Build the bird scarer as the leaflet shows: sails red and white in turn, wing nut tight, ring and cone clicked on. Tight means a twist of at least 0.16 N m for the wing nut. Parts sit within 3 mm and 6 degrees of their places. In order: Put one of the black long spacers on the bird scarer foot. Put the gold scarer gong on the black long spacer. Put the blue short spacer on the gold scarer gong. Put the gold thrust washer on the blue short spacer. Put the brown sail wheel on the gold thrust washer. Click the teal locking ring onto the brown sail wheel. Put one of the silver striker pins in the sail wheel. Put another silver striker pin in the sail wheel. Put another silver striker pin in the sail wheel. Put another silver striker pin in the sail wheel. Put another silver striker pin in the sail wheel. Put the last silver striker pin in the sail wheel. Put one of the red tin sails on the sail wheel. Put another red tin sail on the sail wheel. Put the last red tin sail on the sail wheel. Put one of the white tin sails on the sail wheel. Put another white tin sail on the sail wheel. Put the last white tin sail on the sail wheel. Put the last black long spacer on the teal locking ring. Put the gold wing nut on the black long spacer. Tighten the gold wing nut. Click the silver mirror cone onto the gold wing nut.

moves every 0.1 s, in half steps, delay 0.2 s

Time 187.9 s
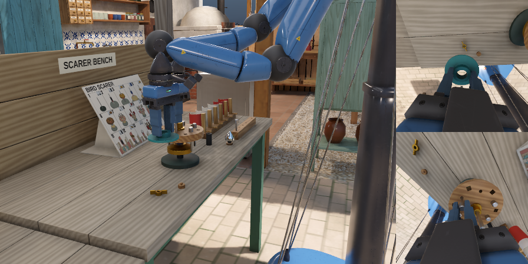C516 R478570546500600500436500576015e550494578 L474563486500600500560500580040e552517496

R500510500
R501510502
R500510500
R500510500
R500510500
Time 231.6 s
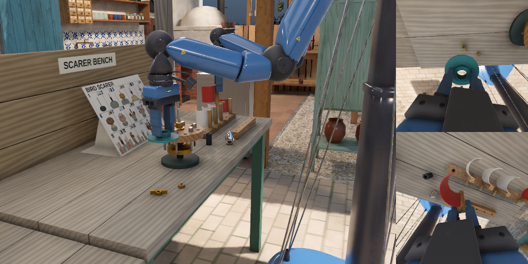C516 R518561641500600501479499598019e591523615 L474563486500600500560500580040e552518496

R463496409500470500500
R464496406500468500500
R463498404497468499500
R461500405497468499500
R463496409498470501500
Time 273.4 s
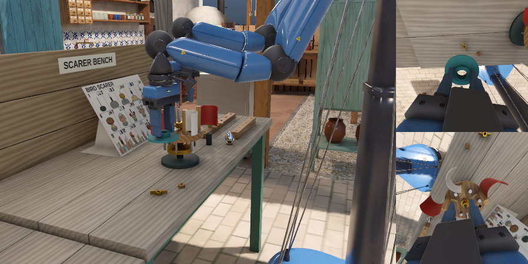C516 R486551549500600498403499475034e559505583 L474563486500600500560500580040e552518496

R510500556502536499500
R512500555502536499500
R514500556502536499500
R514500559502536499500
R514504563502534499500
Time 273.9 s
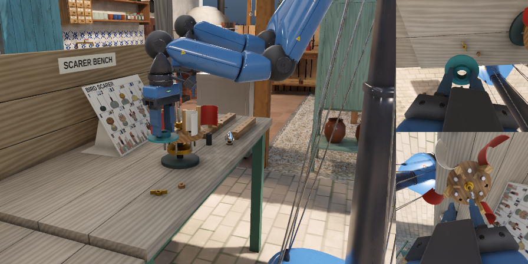C516 R488551565500600499400500508034e563510590 L474563486500600500560500580040e552518496

R516508565500534500500
R520510564500534500500
R523514565502536499500
R525514568502536499500
R525514571500534500500
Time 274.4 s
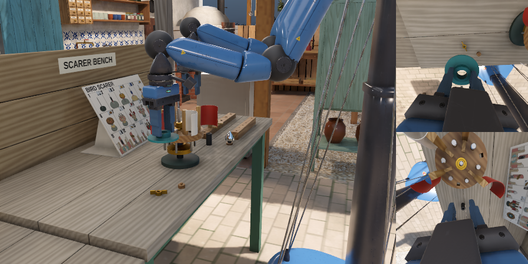C516 R493553582500600500409500541034e569515598 L474563486500600500560500580040e552518496

R525516571500534500500
R523516569500536500500
R523516569502536499500
R523516569502536499500
R523516569501536502500
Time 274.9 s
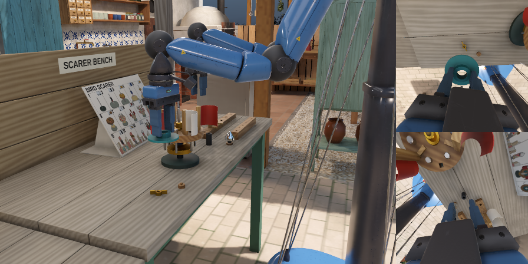C516 R499557602500600499428501570034e577519606 L474563486500600500560500580040e552518496

R523516569501534502500
R523516569502534499500
R522514570500536500500
R523516572500536500500
R525516571502534499500
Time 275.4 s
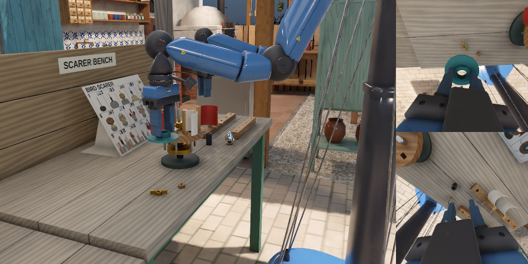C516 R505562622500600500456500590034e583521611 L474563486500600500560500580040e552518496

R525514571502534499500
R523512569500536500500
R524512566500536500500
R524514566500536500500
R521516568502534499500
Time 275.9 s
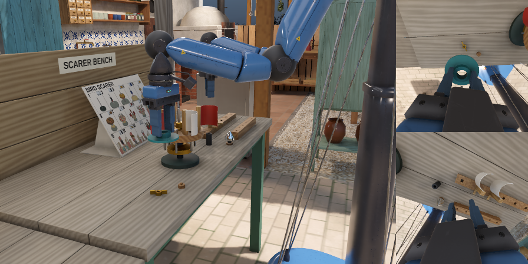C516 R511566641500600499490501599034e586522617 L474563486500600500560500580040e552518496

R518514572503534501500
R520514574501536502500
R522512570500536500500
R521510558500536500500
R517516546502528499500
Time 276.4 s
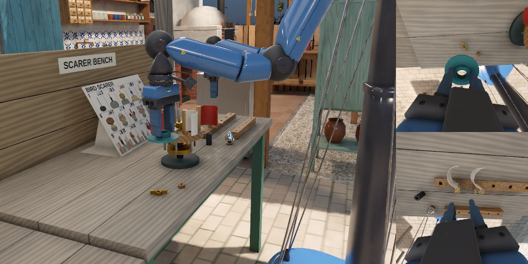C516 R517570661500600500524500597034e586521623 L474563486500600500560500580040e552518496

R512528531502514499500
R508534519
R503528508
R501518502501500502500
R500510500
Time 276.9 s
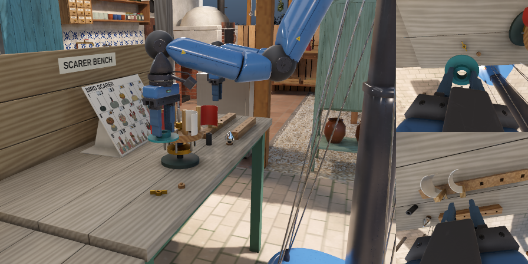C516 R520577671500600500540500592034e586520626 L474563486500600500560500580040e552518496

R499506503
hold
hold
hold
R502504499
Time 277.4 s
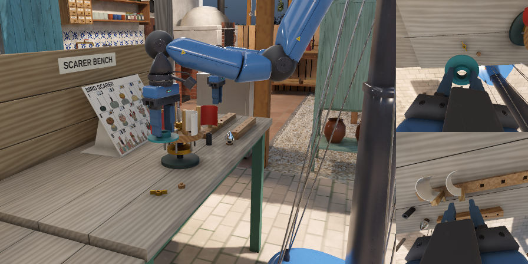C516 R520579672500600500540500592034e586520626 L474563486500600500560500580040e552518496

R502510499
R501516502
R501518504
R501520502
R502524499
R503526498
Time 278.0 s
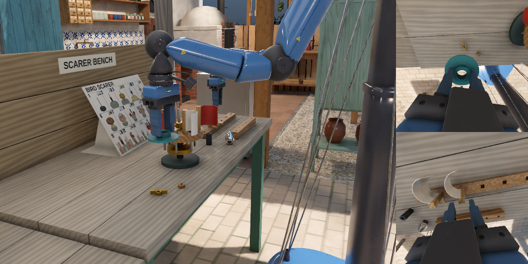C516 R520583672500600500540500592034e586520626 L474563486500600500560500580040e552518496

R503524498
R502522499
R499518498
R499512498
R498508501
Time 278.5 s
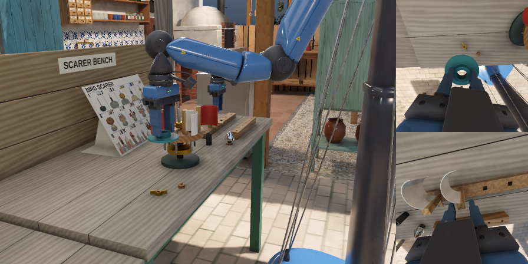C516 R521590672500600500540500592034e586520626 L474563486500600500560500580040e552518496

hold
hold
R500500500500500500474
hold
hold
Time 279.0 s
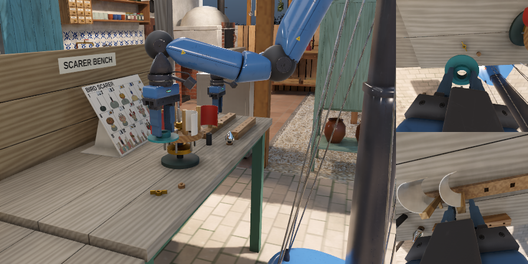C516 R520592672500600500540500592034e585520626 L474563486500600500560500580040e552518496

hold
hold
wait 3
R501494502
R501488502
R501478502
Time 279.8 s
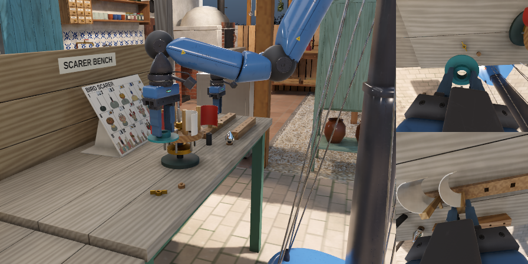C516 R520592672500600500540500592019e585520626 L474563486500600500560500580040e552518496

R500468500
R500450500
R502434499
R501418502
R496408501
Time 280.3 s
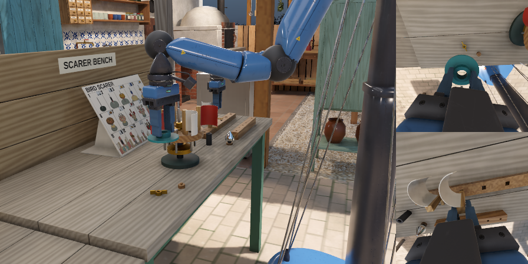C516 R520582672500600500540500592019e586520626 L474563486500600500560500580040e552518496

R487414485
R475428461500498500500
R464454437500496500500
R457478420
R452486414498498501500
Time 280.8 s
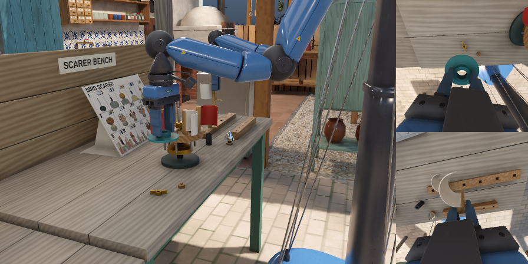C516 R516560666499600501539500592019e583520624 L474563487500600500560500580040e552518496

R451486415499496503500
R450486418499496503500
R450486418
R452484414498496501500
R454482413499496503500
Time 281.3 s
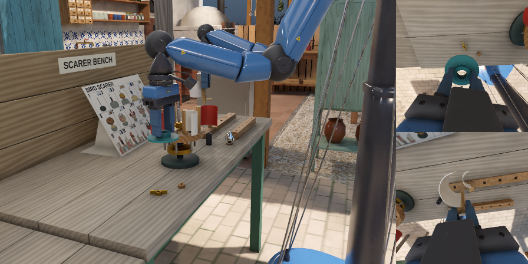C516 R503556642498600501536500593019e577518617 L474563486500600500560500580040e552518496

R458476415499496503500
R459468416499494503500
R458462418499492503500
R454458420498492504500
R455456421498494504500
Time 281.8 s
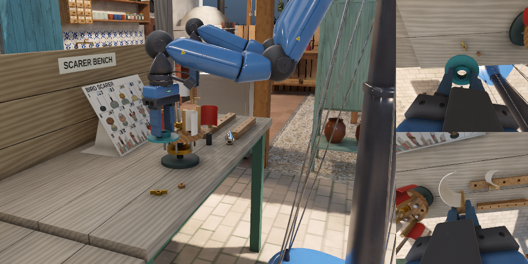C516 R491550618497600501532500595019e568514610 L474563486500600500560500580040e552518496

R455456421499494503500
R455460421499492503500
R457466420498492501500
R464476416499492498500
R469488410501492497500
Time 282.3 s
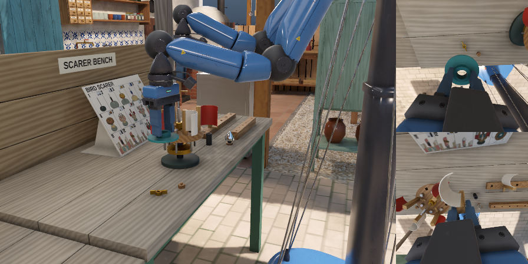C516 R479538595494600500525501597019e556506601 L474563486500600500560500580040e552518496

R470496407499492496500
R467500406499492496500
R467512413
R473530429498498501500
R484558460
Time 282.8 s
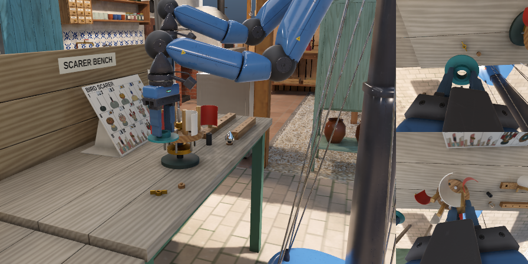C516 R470537570499600500518500598019e546494588 L474563486500600500560500580040e552518496

R492580488
R497580502
R498566504
R499544503
R500524500
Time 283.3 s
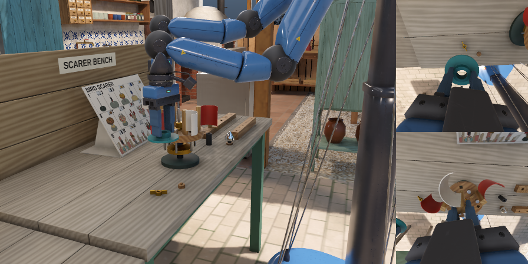C516 R466554562498600499518501598019e544490585 L474563486500600500560500580040e552518496

R499512498
R499506498
hold
hold
hold
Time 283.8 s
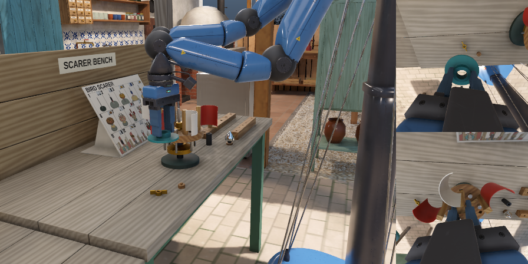C516 R466560562498600499518501598019e543489585 L474563486500600500560500580040e552518496

hold
R499500498
R499502498
R501504497
R502506499
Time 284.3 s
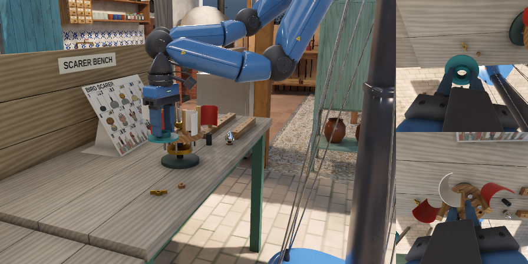C516 R466560562498600499518501598019e543489585 L474563486500600500560500580040e552518496

R500504500
R498504501
R500508500
R500508500
R500508500
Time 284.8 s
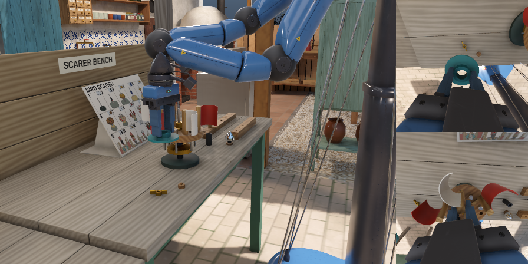C516 R466562562498600499518501598019e542488585 L474563486500600500560500580040e552518496

R500508500
R500508500
R502508499
R500508500
R500508500
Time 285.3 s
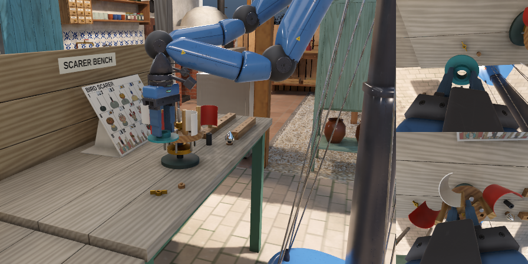C516 R466565562498600499518501598019e541486585 L474563486500600500560500580040e552518496

R501506502
R501506502
R500504500
R498502501
R500502500
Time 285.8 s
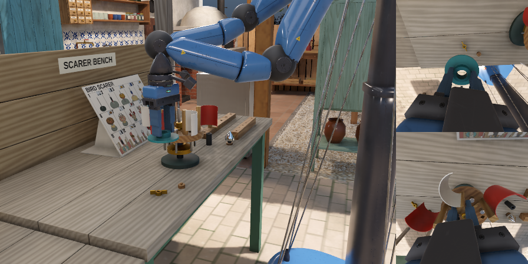C516 R466567562498600499518501598019e540485584 L474563486500600500560500580040e552518496

hold
R500502500
hold
hold
R500502500500500500515
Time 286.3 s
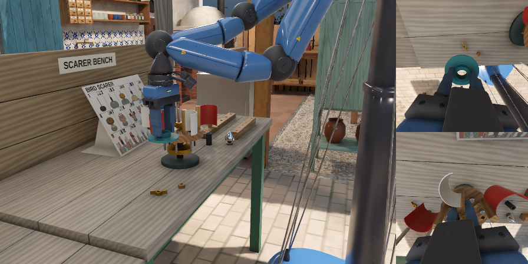C516 R466567562498600499518501598019e540484584 L474563486500600500560500580040e552518496

hold
hold
hold
R502492499
R503478501
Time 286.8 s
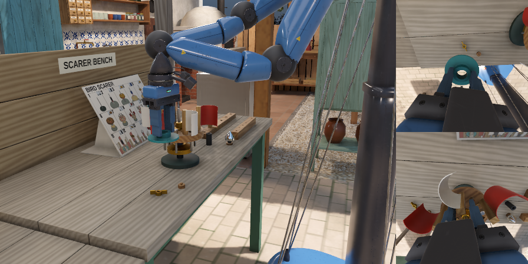C516 R466568562498600499518501598034e539484584 L474563486500600500560500580040e552518496

R503464501
R504450502
R509448516
R519454538500502500500
R529468560502506499500
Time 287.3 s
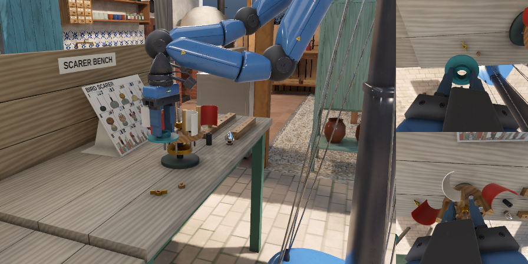C516 R466558562498600499518501598034e544491586 L474563486500600500560500580040e552518496

R536486577501506497500
R537498581501506497500
R535504578501506497500
R535506578501506497500
R539508580501506497500
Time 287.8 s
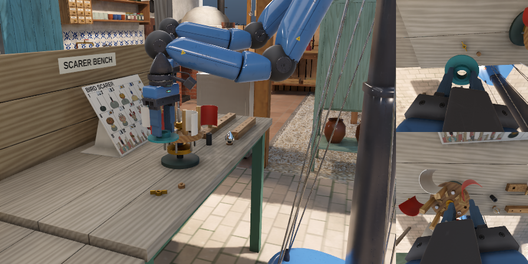C516 R474553580498600500522501597034e554504596 L474563486500600500560500580040e552518496

R542512578501504497500
R544516574502504499500
R543518572502506499500
R542520571502506499500
R540520572500506500500
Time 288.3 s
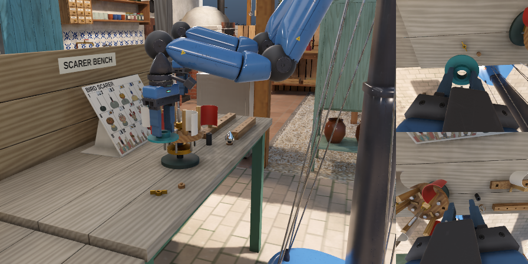C516 R485556602500600500527500596034e565513606 L474563486500600500560500580040e552518496

R541520574500506500500
R542522575502506499500
R542522575502506499500
R544522574500506500500
R544522574500504500500
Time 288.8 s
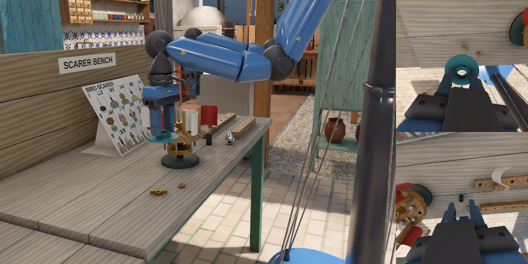C516 R496562623500600500533500595034e575518613 L474563486500600500560500580040e552518496

R543522572500504500500
R541522569502506499500
R541524569502506499500
R543526570500506500500
R535532558501506502500
